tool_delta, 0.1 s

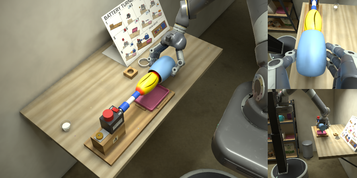R 110 909 892, -39 78 -49, -78 0 62, 88, tips 0 -59 176, 30 49 178, 0 52 178, -30 45 178. Base. Camera 1056, -2 77 64, 100 3 0

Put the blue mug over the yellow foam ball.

R512500507500500500486t500529497i500483498m500483498r500486498 B500500500
